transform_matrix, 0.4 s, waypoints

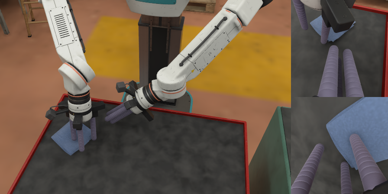R 820 -105 980, 28 3 -96, -25 -96 -10, 58. L 737 -36 1015, 25 -77 -58, -89 -42 18, 13. Camera 1327 206 1766, -68 -14 -72, -20 98 0
right matrix: 0.926 -0.252 0.282 0.820 -0.270 -0.962 0.027 -0.105 0.265 -0.101 -0.959 0.980; gripper: 0.058
left matrix: 0.385 -0.889 0.247 0.737 -0.475 -0.420 -0.773 -0.036 0.791 0.180 -0.584 1.015; gripper: 0.013

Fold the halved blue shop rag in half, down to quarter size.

right matrix: 0.942 -0.221 0.253 0.818 -0.242 -0.969 0.056 -0.107 0.232 -0.114 -0.966 0.974; gripper: 0.055
left matrix: 0.386 -0.889 0.247 0.737 -0.475 -0.421 -0.773 -0.035 0.791 0.181 -0.585 1.014
